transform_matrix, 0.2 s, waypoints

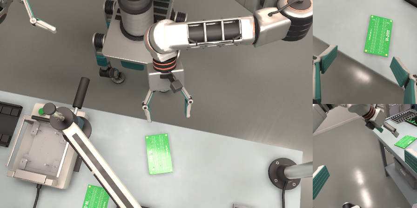R 390 -80 281, 20 93 -31, 97 -24 -7, 144. L 600 256 116, 53 18 -83, 33 -94 0, 108. Camera 838 276 974, -30 -7 -95, -20 98 -1
right matrix: 0.139 0.969 0.204 0.390 0.285 -0.237 0.929 -0.080 0.948 -0.071 -0.309 0.281; gripper: 0.144
left matrix: 0.783 0.333 0.525 0.600 0.278 -0.943 0.182 0.256 0.556 0.003 -0.831 0.116; gripper: 0.108

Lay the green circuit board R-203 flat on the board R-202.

done
